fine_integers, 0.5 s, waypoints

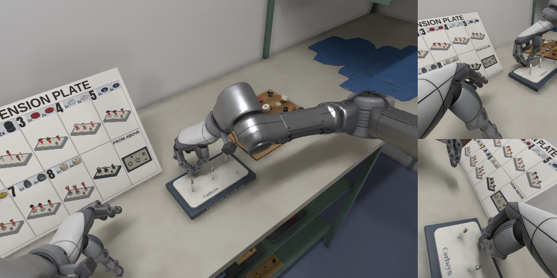R 585 -116 54, 0 0 -100, 82 57 0, 0, tips 18 46 132, 25 50 131, 6 66 137, -11 47 60. L 532 127 79, -6 -45 -89, -91 40 -15, 104, tips 9 10 133, 25 -112 135, 6 -113 135, -11 -113 131. Base. Camera 189 160 601, 56 -47 -68, -67 -74 -4
58516,-11622,5354,14539,27822,52,0,1806,4629,13175,2510,4992,13129,604,6614,13681,-1088,4701,6018,53156,12704,7853,14852,-23652,5243,10370,877,991,13309,2487,-11246,13485,647,-11256,13531,-1136,-11328,13127,0,0,0

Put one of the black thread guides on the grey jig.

58508,-11565,4724,14553,27831,24,0,1810,7451,11763,2154,4094,12642,504,3914,12181,-1085,4706,6006,53208,12739,7809,14865,-23656,5227,10370,877,991,13309,2492,-11246,13485,647,-11256,13531,-1140,-11329,13127,1,5,8
